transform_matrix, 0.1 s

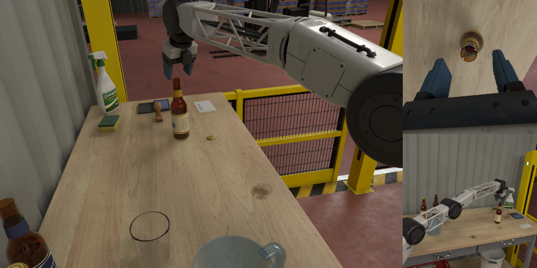R 1155 496 253, 31 14 -94, 40 -92 0, 63. Camera 206 567 524, 87 -13 -47, -17 -98 -5
matrix: 0.860 0.402 0.314 1.155 0.379 -0.916 0.135 0.496 0.342 0.003 -0.940 0.253; gripper: 0.063

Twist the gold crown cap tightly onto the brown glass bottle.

matrix: 0.860 0.402 0.315 1.160 0.379 -0.916 0.135 0.499 0.342 0.003 -0.940 0.237; gripper: 0.057
